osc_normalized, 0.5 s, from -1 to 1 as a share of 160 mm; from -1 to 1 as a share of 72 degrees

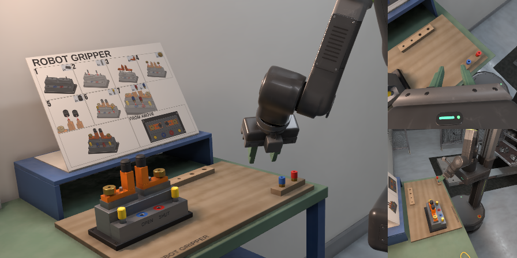R 411 88 981, 41 -47 -78, -76 -65 -1, 40. Base. Camera -28 998 1308, 55 -80 -25, -83 -55 -6

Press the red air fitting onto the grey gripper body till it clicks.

[-0.198, -0.541, -0.225, 0.005, 0.007, -0.207, 0.26, 0.000, 0.000, 0.000]
